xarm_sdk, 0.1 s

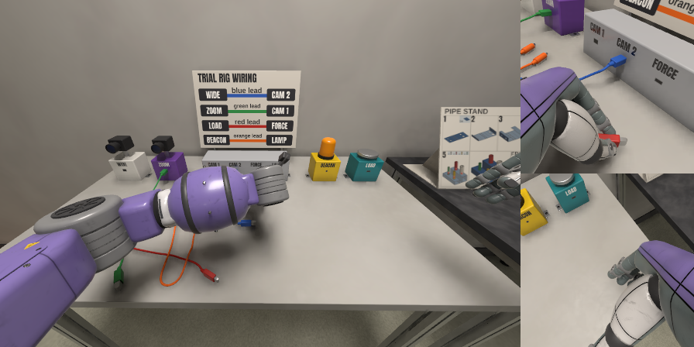R 419 -344 242, 5 66 -75, 61 -62 -50, 96, tips 15 -12 123, 21 106 124, 4 106 125, -13 107 122. L 644 4 44, 53 -35 -77, -47 -88 7, 0, tips 10 -37 124, 16 -55 126, 6 -45 63, -10 -43 56. Base. Camera 203 1 391, 85 1 -52, 1 -100 0
right.set_servo_cartesian([418.6, -344.2, 242.2, -146.3, -25.3, 28.7])
right.set_gripper_position(850)
right.move_thumb(15.0, -12.0, 123.1)
right.move_index(21.1, 105.7, 124.2)
right.move_middle(3.9, 106.4, 125.3)
right.move_ring(-12.5, 106.7, 121.6)
left.set_servo_cartesian([644.3, 4.2, 44.5, 174.7, -39.4, -25.1])
left.set_gripper_position(0)
left.move_thumb(10.2, -37.0, 124.2)
left.move_index(16.1, -54.5, 125.8)
left.move_middle(6.4, -45.0, 62.9)
left.move_ring(-9.9, -42.7, 55.8)
base.move(0.0, 0.0, 0.0)

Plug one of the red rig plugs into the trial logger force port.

right.set_servo_cartesian([418.6, -344.3, 242.2, -146.3, -25.3, 28.7])
right.move_index(21.1, 105.6, 124.3)
right.move_ring(-12.6, 106.7, 121.6)
left.set_servo_cartesian([644.4, 3.9, 26.5, 179.6, -39.8, -29.7])
left.set_gripper_position(2)
left.move_thumb(17.7, -55.5, 118.2)
left.move_index(19.6, -37.5, 118.8)
left.move_middle(6.4, -45.1, 63.5)
left.move_ring(-9.9, -42.9, 56.5)
